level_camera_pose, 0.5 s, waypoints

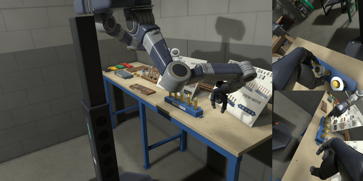R 364 451 857, 0 100 0, -36 0 93, 23, tips 16 20 124, 15 73 125, 7 43 74, -10 41 66, -22 39 60. L 226 475 1235, -1 100 1, 3 -1 100, 26, tips 15 -19 124, 15 -75 125, 6 -44 74, -10 -40 66, -21 -39 59. Base. Camera 595, -3 35 93, 100 8 0
R591613464500600500464500593023t500500500i500500500m500500500r500500500l500500500 L557619559499600501503499600026t500500500i500500500m500500500r500500500l500500500 B500500500

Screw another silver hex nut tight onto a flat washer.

R591613464500600500464501593023 L556619559499600501424499564026m500500499l500500499
